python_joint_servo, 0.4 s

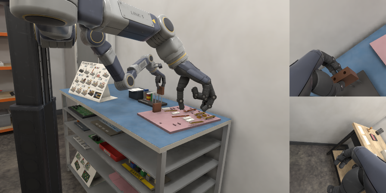R joints 65 97 -94 113 64 -60 58, 493 -240 257, 1 0 -100, 100 0 1, 49, tips 15 14 125, 24 79 126, 6 78 125, -10 40 66, -21 40 60. L joints 35 40 26 73 -2 -73 -22, 461 618 132, 4 1 -100, -77 -64 -4, 15, tips 15 -32 124, 23 -62 125, 6 -62 124, -10 -43 56, -22 -42 51. Torso joints 701. Base. Camera 344 -817 428, 1 97 -25, 100 0 4
right.servo_j([1.132, 1.699, -1.646, 1.970, 1.114, -1.047, 1.007])
right.gripper.move(0.049)
right.move_thumb(0.015, 0.014, 0.125)
right.move_index(0.024, 0.079, 0.126)
right.move_middle(0.006, 0.078, 0.125)
right.move_ring(-0.010, 0.040, 0.066)
right.move_little(-0.021, 0.040, 0.060)
left.servo_j([0.619, 0.693, 0.462, 1.280, -0.035, -1.274, -0.380])
left.gripper.move(0.015)
left.move_thumb(0.015, -0.032, 0.124)
left.move_index(0.023, -0.062, 0.125)
left.move_middle(0.006, -0.062, 0.124)
left.move_ring(-0.010, -0.043, 0.056)
left.move_little(-0.022, -0.042, 0.051)
torso.move(0.701)
base.move(0.000, 0.000, 0.000)

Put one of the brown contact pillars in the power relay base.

right.servo_j([1.133, 1.699, -1.646, 1.971, 1.114, -1.047, 1.007])
right.move_thumb(0.015, 0.014, 0.124)
right.move_little(-0.022, 0.040, 0.059)
left.servo_j([0.623, 0.637, 0.472, 1.198, -0.006, -1.145, -0.400])
left.gripper.move(0.000)
left.move_thumb(0.016, -0.047, 0.119)
left.move_index(0.023, -0.054, 0.123)
left.move_middle(0.005, -0.054, 0.121)
left.move_little(-0.021, -0.041, 0.052)
